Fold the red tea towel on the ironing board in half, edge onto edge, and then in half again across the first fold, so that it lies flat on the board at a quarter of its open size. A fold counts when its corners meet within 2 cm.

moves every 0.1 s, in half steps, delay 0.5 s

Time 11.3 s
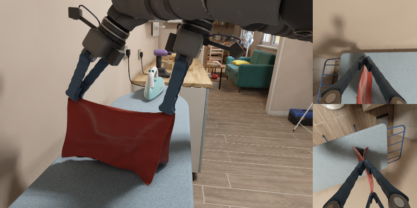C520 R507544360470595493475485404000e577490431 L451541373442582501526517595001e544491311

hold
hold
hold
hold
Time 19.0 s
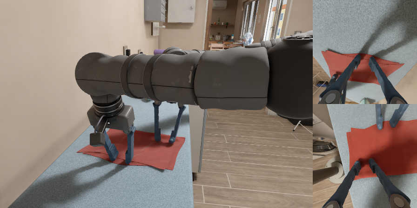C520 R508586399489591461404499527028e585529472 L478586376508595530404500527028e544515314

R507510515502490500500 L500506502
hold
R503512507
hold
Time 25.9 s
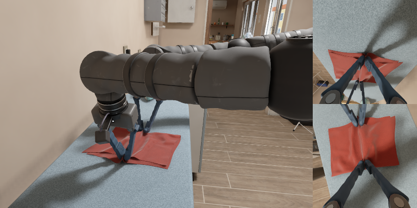C520 R491583413488592462404500528002e579520459 L480584378509595530404500527001e544514312

R461438511509500537500 L463436511511502539500
R479464506505500524500
R490486502502500510500 L491488504
L496498501
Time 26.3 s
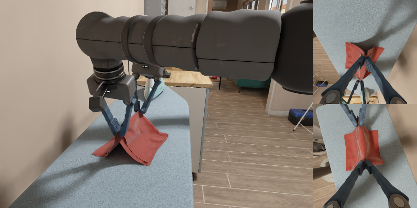C520 R487565414482591463404492528002e579511463 L477566379502595532404493528001e544505310

R500500500
hold
hold
hold
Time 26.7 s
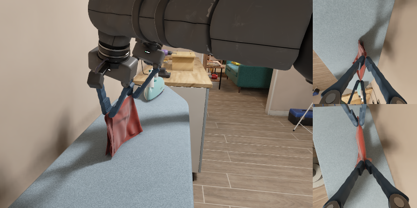C520 R481554416463587468408471527002e581508470 L471554381482591538408471527001e545503302

hold
hold
hold
hold
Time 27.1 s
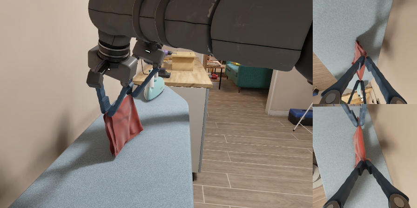C520 R481553416462587468409469526002e581508471 L470554381481591538409470527001e545503302

hold
hold
hold
hold
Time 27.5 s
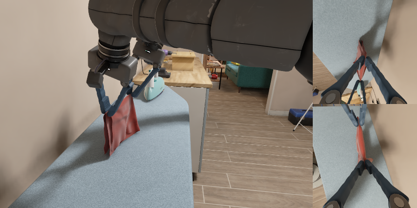C520 R481553416462587468409469526002e581508471 L470554381481591538409470527001e545503302

hold
hold
hold
hold
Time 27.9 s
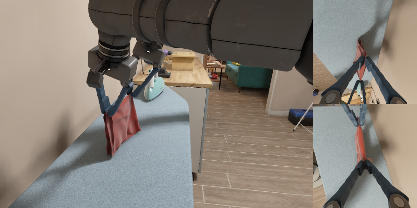C520 R481553416462587468409469526002e581508471 L470554381481591538409470527001e545503302

hold
hold
hold
hold
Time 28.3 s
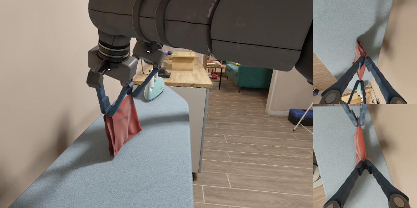C520 R481553416462587468409469526002e581508471 L470554381481591538409470527001e545503302

hold
hold
hold
hold
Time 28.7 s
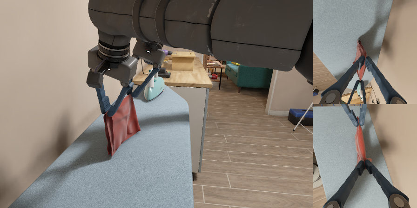C520 R481553416462587468409469526002e581508471 L470554381481591538409470527001e545503302

hold
hold
hold
hold
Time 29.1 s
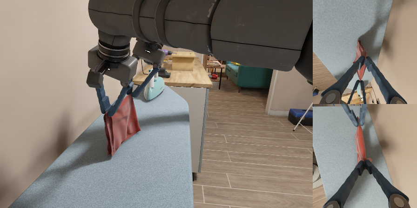C520 R481553416462587468409469526002e581508471 L470554381481591538409470527001e545503302

hold
hold
hold
hold
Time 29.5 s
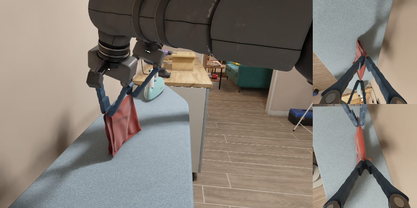C520 R481553416462587468409469526002e581508471 L470554381481591538409470527001e545503302

hold
hold
hold
hold
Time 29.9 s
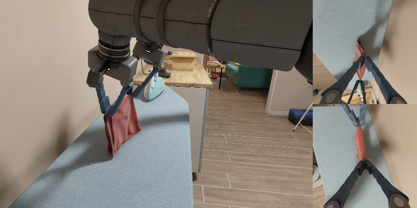C520 R481553416462587468409469526002e581508471 L470554381481591538409470527001e545503302

hold
hold
hold
hold
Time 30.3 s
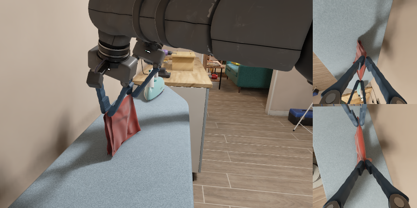C520 R481553416462587468409469526002e581508471 L470554381481591538409470527001e545503302

hold
hold
hold
hold
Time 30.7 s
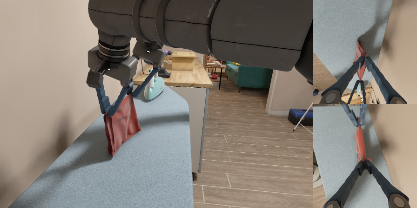C520 R481553416462587468409469526002e581508471 L470554381481591538409470527001e545503302

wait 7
R504500499 L504500499500500502500
R521498494501500504500 L521498494501500504500
R544498487501500506500e519518547 L544498487502500508500
R564502482502500510500e528526562 L565502479502500510500
R577510477502500510500e532528563 L577510477504500509500
R583526476503500507500e534534561 L583526476503500507500
R587542475503500507500e535538554 L587544475503500506500
R589562475 L589562475501500506500
R588576473501498506500 L591574474501500506500
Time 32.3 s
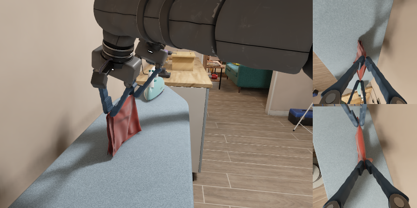C520 R483553415460586469409468526002e582509474 L473554380479590538409468527001e546503298

R587582473 L587580475501500506500
R581584476501500504500 L581584476
R573582478501500504500 L574584480503500504500
R566580481 L566580481
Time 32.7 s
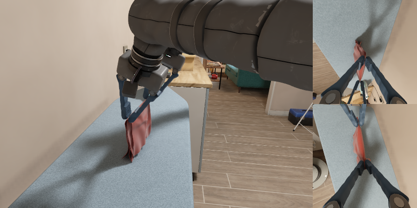C520 R496556411455585471411462526002e588515484 L486557377474588540411462526001e552507283

R556568483 L554568486
R544552487500500500512 L542552488500500500512
R529534492 L529534490
R517516495500500500523 L517516495500500500523
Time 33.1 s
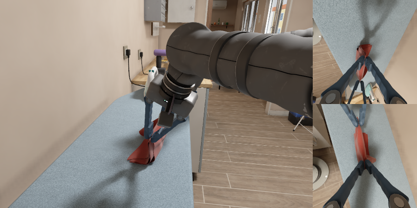C520 R510569407453583471412459525002e593523490 L500569372471587540413459525001e558513273

R513504495 L513504495
R515498495 L515498495
R519492494499500496500 L521492494497500496500
R525488493498500490500 L525488493496500491500
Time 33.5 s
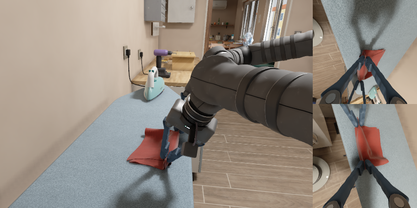C520 R520581404452583471413458526002e597530493 L509581370470586541413457525001e563518267

R529484492497500482500 L531484492495500483500
R531478492494500477506 L533478490494500477500
R518468497493500473500 L523460492493500475500
R496460503493500473513 L507442493494500477505
